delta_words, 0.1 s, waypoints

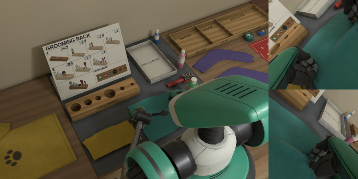R 243 1256 925, 2 100 2, -46 -1 89, 0, tips 17 43 121, 21 59 125, 4 57 125, -13 55 122, -28 57 109. L 71 1257 829, 5 100 2, 19 1 -98, 0, tips 15 -49 119, 21 -58 124, 4 -56 123, -13 -57 121, -28 -59 109. Base. Camera 1272, 2 77 63, 100 -3 0

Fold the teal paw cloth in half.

R right 0 tipaway 0t500501501i500494499m500498500r500498499l500498500 L right 0 tipaway 0 open 12t500515505i500497502m500495503r500497500l500497500 B500501500
